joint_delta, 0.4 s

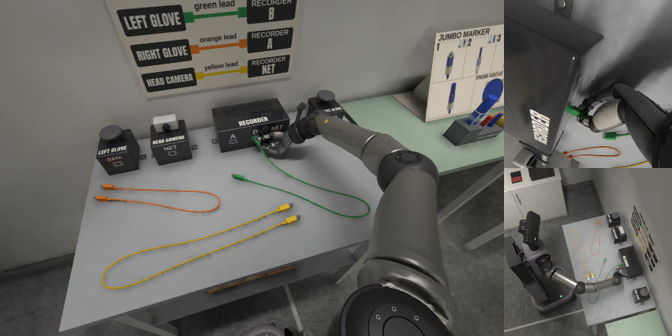R joints 83 61 76 59 151 53 -80, 611 -307 44, 62 79 -7, -9 -2 -100, 4, tips 10 30 103, 18 46 105, 7 47 105, -8 36 47. Torso joints 680. Base. Head -26 50. Camera 117 -37 569, 58 -29 -76, -44 -90 0

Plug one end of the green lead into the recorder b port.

R463471568450464524512496t506522491i499488495m498489494r500499500 B500500500
